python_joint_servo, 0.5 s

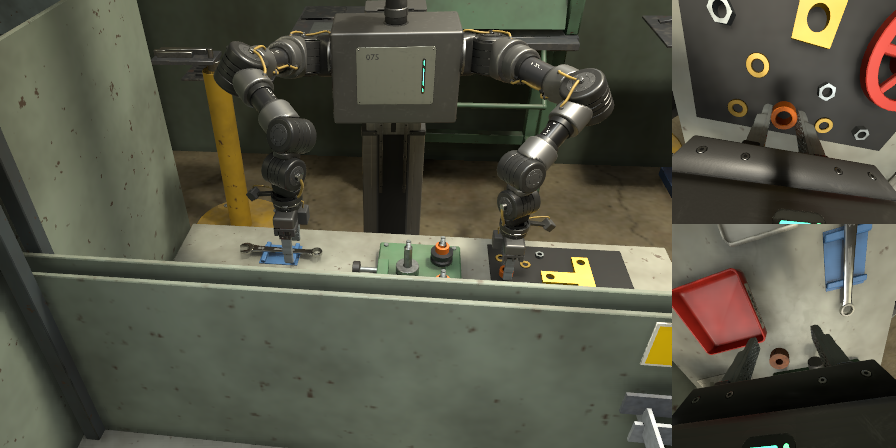R joints 109 18 -126 74 -66 26 59, 628 -240 149, 0 0 -100, -100 6 0, 72. L joints 97 30 -124 91 -60 6 57, 551 282 22, 0 0 -100, 100 -6 0, 33. Torso joints 730. Camera 1691 -22 1019, -80 -8 -60, -7 100 -4
right.servo_j([1.911, 0.320, -2.207, 1.294, -1.144, 0.448, 1.031])
right.gripper.move(0.072)
left.servo_j([1.699, 0.531, -2.164, 1.588, -1.045, 0.103, 0.988])
left.gripper.move(0.033)
torso.move(0.730)

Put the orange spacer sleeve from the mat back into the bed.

right.servo_j([1.910, 0.322, -2.207, 1.296, -1.143, 0.446, 1.032])
left.servo_j([1.818, 0.537, -2.122, 1.656, -1.137, 0.177, 1.036])
left.gripper.move(0.000)
torso.move(0.731)
